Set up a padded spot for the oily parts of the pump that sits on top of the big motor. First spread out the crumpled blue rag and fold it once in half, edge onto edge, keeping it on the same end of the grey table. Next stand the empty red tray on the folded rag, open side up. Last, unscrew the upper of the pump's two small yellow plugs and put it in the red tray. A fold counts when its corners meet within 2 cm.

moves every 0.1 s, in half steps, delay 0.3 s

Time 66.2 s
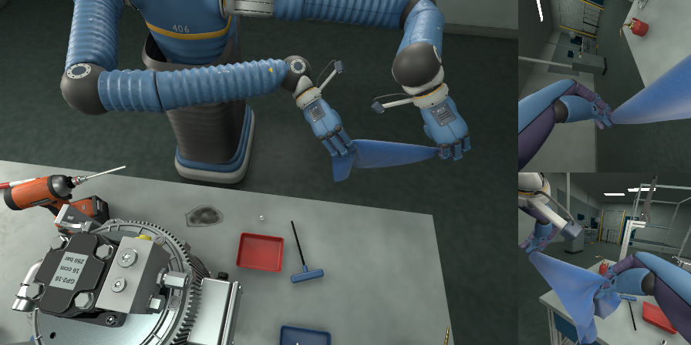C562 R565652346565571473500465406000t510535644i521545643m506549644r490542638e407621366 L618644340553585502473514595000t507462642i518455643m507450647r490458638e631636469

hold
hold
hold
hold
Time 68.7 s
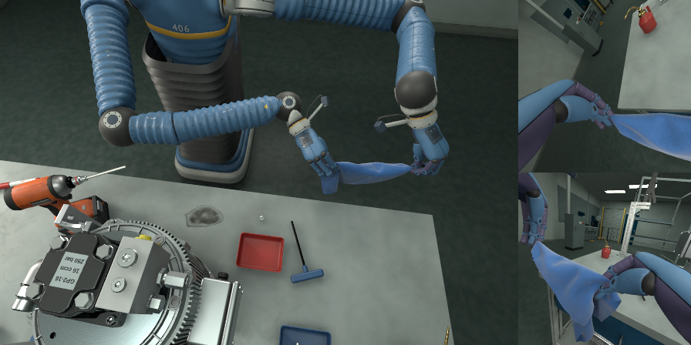C562 R564687349565571473500465406000t510535644i521545643m506549644r490542638e407662370 L615672341513599498443509582000t506462642i518455643m507450647r490458638e631646479

R493508468 L486516430501498507500
R492506465e500498500 L485516427498496508500
R493506464e501496498 L486516430498496508500
R493506464e503498499 L486516430499498506500
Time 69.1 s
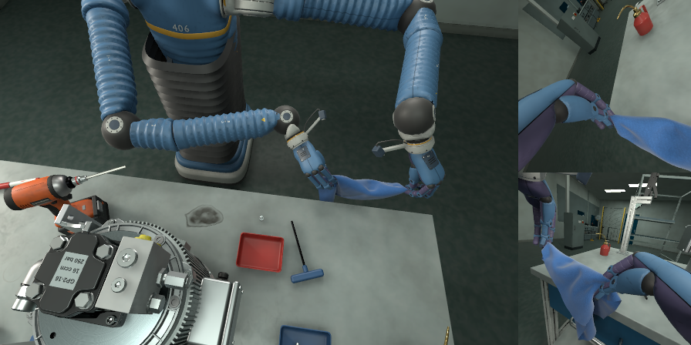C562 R563693342565571473500465406000t510535644i521545643m506549644r490542638e405669372 L611679327508600499442505581000t506462642i518455643m507450647r490458638e631638467

R493508464e502502501 L485520432499498506500
R492504465e504502502 L483518437499498506500
R490504465e504502502 L483522446
R491506467e504502502 L483522450
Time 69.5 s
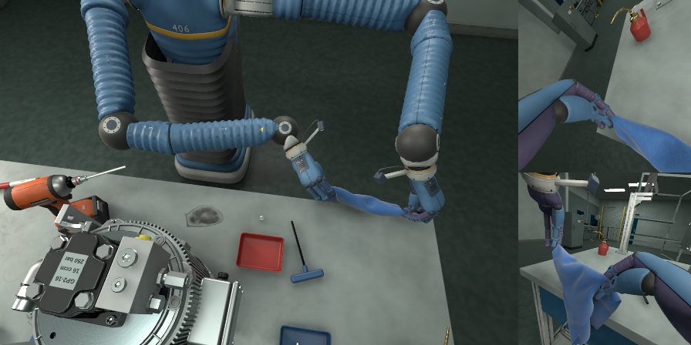C562 R562695334565571473500465406000t510535644i521545643m506549644r490542638e403668371 L608684312502600500440501580000t506462642i518455643m507450647r490458638e629628452

R492508465e504502502 L482522452
R491508467e505504503 L484524453
R489508466e505504503 L484524453
R489508466e505504503 L483524455e477498441
